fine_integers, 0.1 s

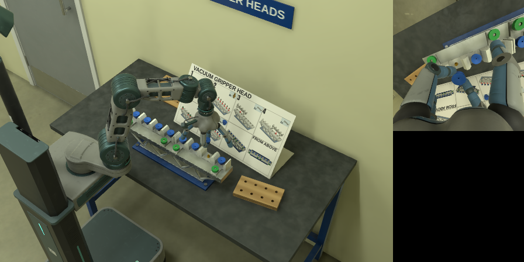R 379 -395 213, -1 0 -100, 92 38 0, 22, tips 0 -20 157, 97 0 156, 0 21 157, -97 0 156. Base. Camera -648 -1170 1579, 55 44 -71, 60 -80 -3
37921,-39509,21278,-17409,-26077,17,2218,0,-1971,15675,9735,0,15580,0,2148,15660,-9739,0,15570,0,0,0

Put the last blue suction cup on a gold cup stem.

37746,-40174,19067,-17456,-26106,101,774,0,-243,14770,9728,0,15586,0,-788,13814,-9703,0,15586,12,1,3
